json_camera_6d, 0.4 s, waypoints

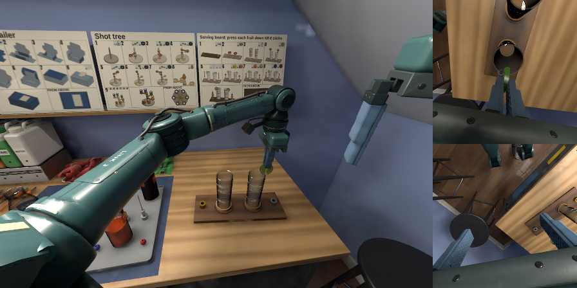R 225 24 175, 0 88 48, -90 -21 38, 110. L 166 62 521, 0 88 48, -5 -48 88, 6. Base. Head 26 29. Camera 511, 0 -88 -48
{"right": {"position": [0.225, 0.024, 0.175], "rotation": [-0.435, 0.431, -0.790, -0.900, -0.210, 0.381], "gripper": 0.110}, "left": {"position": [0.166, 0.062, 0.521], "rotation": [-0.999, 0.025, -0.045, -0.051, -0.477, 0.878], "gripper": 0.006}, "base": [0.000, 0.000, 0.000], "head": [0.450, 0.499]}

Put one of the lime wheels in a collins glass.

{"right": {"position": [0.225, 0.024, 0.175], "rotation": [-0.435, 0.431, -0.790, -0.900, -0.210, 0.381], "gripper": 0.110}, "left": {"position": [0.166, 0.086, 0.532], "rotation": [-0.999, 0.025, -0.045, -0.051, -0.476, 0.878], "gripper": 0.000}, "base": [0.000, 0.000, 0.000], "head": [0.449, 0.499]}
